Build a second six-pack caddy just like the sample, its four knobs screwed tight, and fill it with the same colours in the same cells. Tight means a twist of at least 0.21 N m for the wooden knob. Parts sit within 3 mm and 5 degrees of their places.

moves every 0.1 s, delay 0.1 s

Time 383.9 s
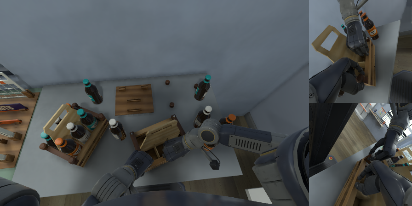C560 R518671283494599511409499459000t516536625i516559626m506544574r491540566l479539559e611596267 L489665271500600500441500419006t505469624i525440625m506456572r490459564l478459558e427605188 E494560

Lt495497500i503500501
Rt498501500 Lt494499499i504497500
Ri500500501 Lt495501499i505496500
Rt497501500 Lt500503499i501494500
Lt507507500i493492500
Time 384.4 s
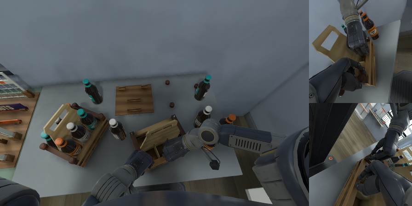C560 R517671283494599511409499459000t515536625i516558626m506544574r491540566l479539559e611596267 L489665271500600500441500419006t498468624i532439625m506456572r490459564l478459558e427605188 E494560

Ri500501500 Lt514508500i487492500
Lt515506500i486495500
Lt510501500i491500500
R503508501t501500500 Lt504494499i496507499
Lt502489498i500511498
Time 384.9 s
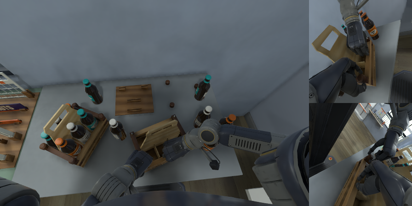C560 R517671283494599511409499459000t513537624i516557626m506544574r491540566l479539559e611596267 L489665271500600500441500419017t515475624i516431626m506456572r490459564l478459558e428605188 E494560

Lt499489498i501511498
Rt502500500 Lt498491498i502510498
Lt497492498
Ri500502500 Lt496491498i504510498
Rt503500500 Lt496490498i505511498
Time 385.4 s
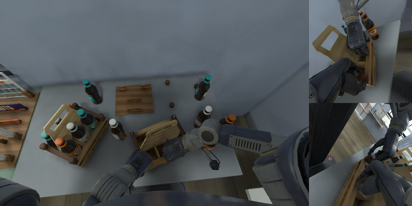C560 R517671283493599511409499459000t513537624i516557625m506544574r491540566l479539559e611596267 L489665271500600500441500419011t514471624i516434626m506456572r490459564l478459558e428605188 E494560

Lt495489499i505511498
Lt495488499i504511498
Rt504499500 Lt496487498i503511497
Lt498487498i502511497
Lt495496499i503502500
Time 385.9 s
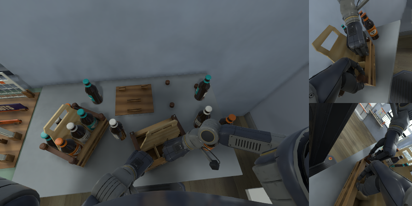C560 R517671283494599511409499459000t514537624i516558625m506544574r491540566l479539559e611596267 L489665271500600500441500419005t504468625i526440625m506456572r490459564l478459558e428605188 E494560

Rt504499501 Lt495499499i503499500
Lt494501499i504496500
Rt504499501 Lt498502500i502496500
Rt505499501 Lt504506500i496493500
Lt511508500i489492500
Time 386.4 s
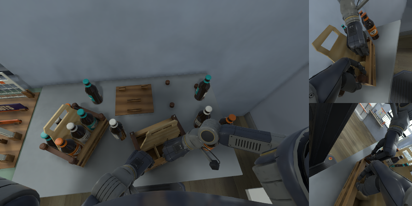C560 R517671283494599511409499458000t514537624i516558625m506544574r491540566l479539559e611596267 L489665271500600500441500419007t498469624i531438625m506456572r490459564l478459558e428605188 E494560

Ri499501501 Lt515507500i486493500
Rt505498501 Lt512503500i489498500
Lt507497500i495504500
Lt503491499i499510499
Lt501488498i500512498
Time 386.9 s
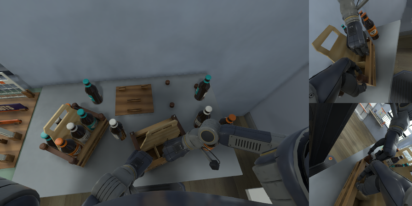C560 R517671283494599511409499458000t514537624i516557625m506544574r491540566l479539559e611596267 L489665271500600500441500419016t514475624i516431626m506456572r490459564l478459558e428605188 E494560

Lt498491498i501511498
Rt506498501 Li503510498
Lt497491498
Lt496490498i504510497
Lt495489498i504511497
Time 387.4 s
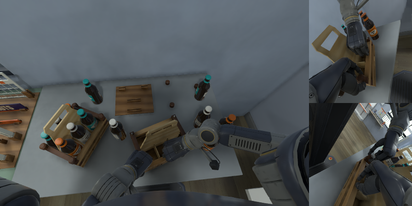C560 R517671283494599511409499458000t514537624i516557626m506544574r491540566l479539559e611596267 L489665271500600500441500419010t512471624i518435626m506456572r490459564l478459558e428605188 E494560

Rt506497501 Lt495489498i505511497
Lt496488499i504512498
Lt497487499i502511498
Li501510498
Lt495497499i503500500
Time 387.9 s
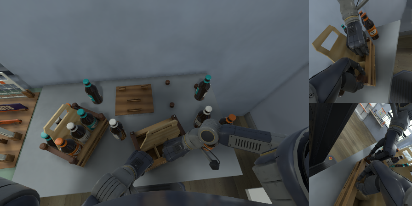C560 R517671283494599511409499458000t515537624i516557626m506544574r491540566l479539559e611596267 L489665271500600500441500419005t504468625i526441626m506456572r490459564l478459558e428605188 E494560

Rt506496500 Lt494500499i505497500
Lt495501499i504496500
Lt501504500i499494500
Ri499503501 Lt509507500i492493500
Lt514508500i486493500
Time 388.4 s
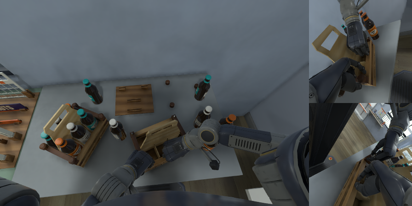C560 R517671283494599511409499458000t517535624i516556625m506544574r491540566l479539559e611596267 L489665271500600500441500419008t499469624i530436626m506456572r490459564l478459558e428605188 E494560

Rt503498501 Lt514506500i487495500
Lt509500499i492501499
Rt502499501i499504501 Lt504493499i497507499
Lt501489498i500511498
Rt501499501 Lt498490498i501511498
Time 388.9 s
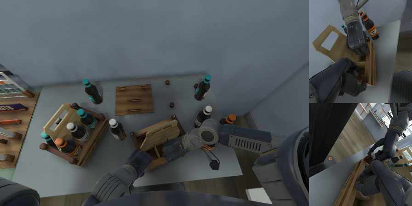C560 R517671283494599511409499458000t517536624i516557626m506544574r491540566l479539559e611596267 L489665271500600500441500419012t515471624i515434625m506456572r490459564l478459558e427605188 E494560

Li502510498
R502507501t500499501
Lt497492498i503510498
Rt499498501 Lt497491499i504510498
Lt496490499i504510498
Li503510497
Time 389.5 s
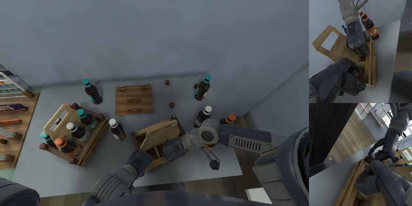C560 R517671283494599511409499459000t517537624i516558626m506544574r491540566l479539559e611596267 L489665271500600500441500419010t512471624i519435626m506456572r490459564l478459558e427605188 E494560

Rt498497501 Lt497490498i502510498
Lt498490498
Rt497497501i499503500 Lt496499499i502501500
Lt496502500i503497500
Rt497496501i500502500 Lt496503500i503496500
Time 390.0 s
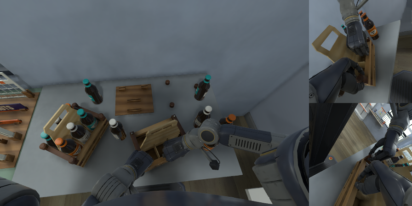C560 R517671283494599511409499459000t517538625i516558626m506544574r491540566l479539559e611596267 L489665271500600500441500419008t507470625i523438626m506456572r490459564l478459558e427605188 E494560

Lt499503500i501496500
Rt497495500 Lt504504500i496496500
Ri500501500 Lt508504500i492496500
Rt496495500 Lt510503500i491497500
R502507502i500501500 Lt507499499i494501499
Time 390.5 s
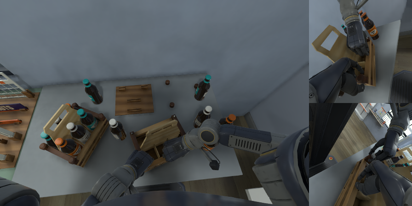C560 R517671283494599511409499459000t516536624i516558625m506544574r491540566l479539559e611596267 L489665271500600500441500419017t510475625i520431626m506456572r490459564l478459558e428605188 E494560

Lt504494499i497506499
Rt497496501i500501501 Lt502490498i500510498
R502508502 Lt501489498i501511498
Ri500500501 Lt498492498
Rt498497501
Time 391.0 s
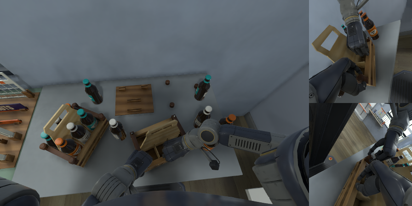C560 R517671283494599511409499459000t514535624i516557625m506544574r491540566l479539559e611596267 L489665271500600500441500419011t515471624i515434625m506456572r490459564l478459558e428605188 E494560

R503508502t498498501
Li502510498
Rt499499501i500502501
Lt498492499i502510498
Li502510498
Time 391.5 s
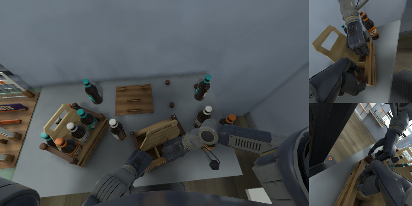C560 R517671283494599511409499459000t514536625i516557626m506544574r490540566l479539559e611596267 L489665271500600500441500419011t514471624i516434626m506456572r490459564l478459558e428605188 E494560

R503508502t500499500
hold
Lt499502500i501499500
Ri499503500 Lt499505500i502496500
Rt501499500 Li501496500
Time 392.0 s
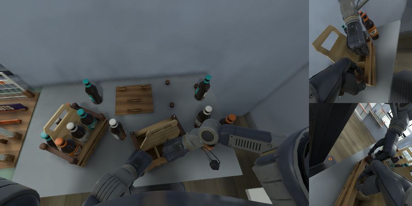C560 R517671283493599511409499459000t514536625i516557626m506544574r491540566l479539559e611596267 L489665271500600500441500419014t512473624i518433626m506456572r490459564l478459558e428605188 E494560

Lt500503500i499497500
R502507502 Lt502502500i497498500
Lt504501500i497499500
Lt503500500i497501500
R502508502t502500500 Lt502496499i499504499
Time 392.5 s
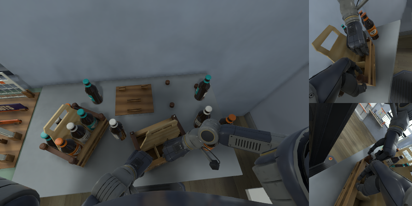C560 R517671283494599511409499458000t514536624i516557625m506544574r491540566l479539559e611596267 L489665271500600500441500419019t514476624i516430626m506456572r490459564l478459558e428605188 E494560

Lt501491499i500509499
Lt501488498i501512498
Lt498491498
Rt503500501
Li502509498
Rt503501501
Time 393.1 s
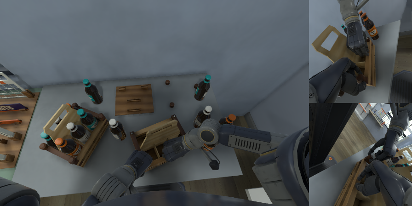C560 R517671283494599511409499458000t514536624i516558625m506544574r491540566l479539559e611596267 L489665271500600500441500419011t514471624i515434626m506456572r490459564l478459558e427605188 E494560

hold
R502507502
Rt504499500
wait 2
Ri500500501 Lt501493499i501508498
R502507501 Lt500498500i501502499
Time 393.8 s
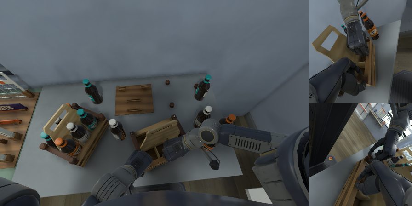C560 R517671283494599511409499458000t515537624i516558625m506544574r491540566l479539559e611596267 L489665271500600500441500419011t514471624i516434626m506456572r490459564l478459558e427605188 E494560

Lt499504500i500497499
Lt499505500i500496500
Ri500502500
Lt500502500i499498500
Lt502501500
hold
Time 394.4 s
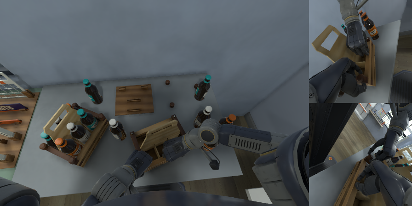C560 R517671283494599511409499458000t515536624i516558626m506544574r491540566l479539559e611596267 L489665271500600500441500419018t514476624i516430625m506456572r490459564l478459558e428605188 E494560

Lt500501500
Lt500501500m500500502r500501502l500501501
Ll500502502
Rt502499500i499501500
L499500501m500501501
L498500502
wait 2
R503508501
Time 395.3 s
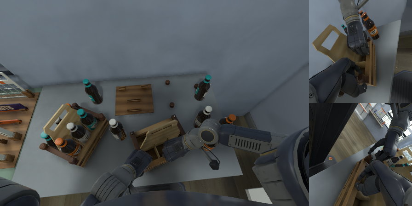C560 R517671283494599511409499458000t515536624i516557625m506544574r491540566l479539559e611596267 L489665271500600500441500419019t515477624i516430625m506457574r490460566l478461560e427606189 E494560

hold
Lt500497500i499504500
Rt502499501 Lt500496500
Li500505500
Lt500496500i500501500
hold
R502507501 Lt501500500i500503499
Lt501497499i501508498m500500499r500500499l501499499
Lt501495499i501509498m500500497r500500497l501500497
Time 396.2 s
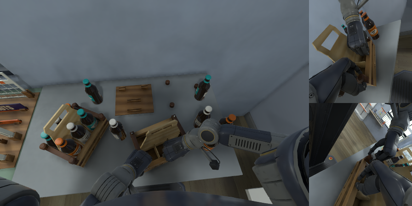C560 R517671283494599511409499459000t515537624i516558625m506544574r491540566l479539559e611596267 L489665271500600500441500419013t515473624i515433625m507457574r490460566l479461559e427606189 E494560

Lt500494499l501500497
Lm500500497r500500497l500500497
Lm500500497r500500497l500500497
Lm500500497
Lm500500497r500500497l500499498
Ri500499500
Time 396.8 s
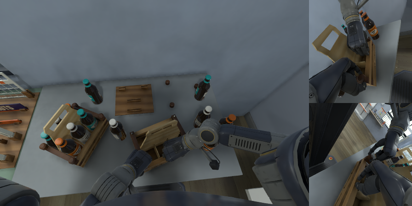C560 R517671283494599511409499458000t515537624i516558625m506544574r491540566l479539559e611596267 L489665271500600500441500419012t515472624i515434625m507456568r490460560l479461554e427606189 E494560

Lm500500497r500499498l500499499
hold
Rt502498500 Lm500499498r500499499l500499499
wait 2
Lr500499499
R503508501
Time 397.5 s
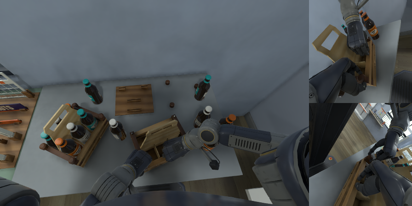C560 R517671283494599511409499458000t515536624i516557625m506544574r491540566l479539559e611596267 L489665271500600500441500419012t515472624i515434625m507456565r490458558l479459552e427606189 E494560

hold
Ri500501500
Rt502499501
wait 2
Rt502499501 Lt501493499m500500501r500500501
Lt500501500i500499500m500500502l500500501
R502507501 Lt500505500i500495500m500500503r500501502l500501502
Lr500501503l500501503
Lm500500502
Rt501498501i500499501 Lm500500502r500500502
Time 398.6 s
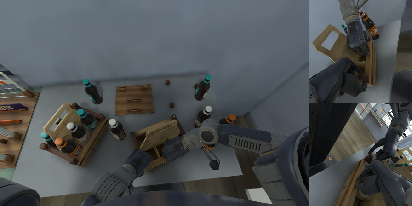C560 R517671283494599511409499459000t515537624i516558625m506544574r491540566l479539559e611596267 L488665271500600500441500419019t515476624i515430625m507456568r490459560l478460555e427606189 E494560

Lm500500502l501500501
Lt500498500i500503500m500500502r500500501
Lt500493499i500507499r500500501l500500501
Rt501498500 Lt501489498i501511498r500500501l500500501
Ri500501499 Lt499489498i502511498m500500501r500500501
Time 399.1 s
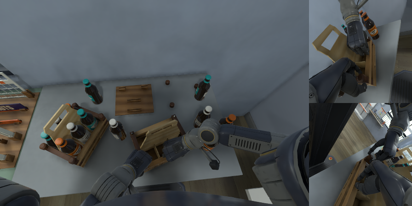C560 R517671283494599511409499459000t515536625i516556626m506544574r491540566l479539559e611596267 L489665271500600500441500419014t515473624i515433625m507456570r490459562l479460556e427606189 E494560

hold
Lt498492498i503509498r500500501l500500501
Lt496491499i503510498
Lt495490499i505510498
Lt494489499i505511498
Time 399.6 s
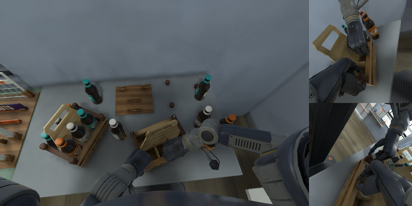C560 R517671283494599511409499459000t515537624i516558625m506544574r491540566l479539559e611596267 L489665271500600500441500419011t512471624i518434625m507456571r490459564l479460558e427606189 E494560

Lt496488498i505511497m500500501
Lt497488498i503512497
Lt499488498i502511497
Lt496497500i503503500
Lt496499500i504500500
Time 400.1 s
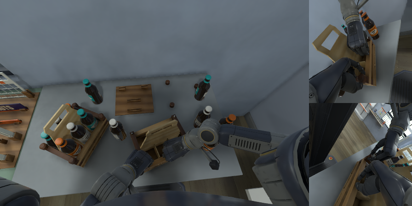C560 R517671283494599511409499459000t515537624i516558625m506544574r491540566l479539559e611596267 L488665271500600500441500419004t502467624i528440625m507456572r490459564l479460558e427606189 E494560

Lt495502500i504498500
Lt498503500i502496500
Lt504507500i496493500
Lt511508500i489492500
Ri500499501 Lt515507500i485493500
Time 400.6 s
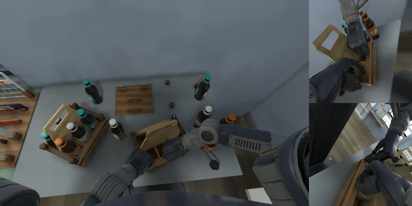C560 R517671283494599511409499459000t515537624i516558625m506544574r491540566l479539559e611596267 L489665271500600500441500419011t500471624i529434625m507456572r490459564l479460558e427606189 E494560

Lt512503500i488498500
Lt507497499i494504499
Rt500498501 Lt503491499i499510499
Ri499502500 Lt502489498i501511498
Lt499491498
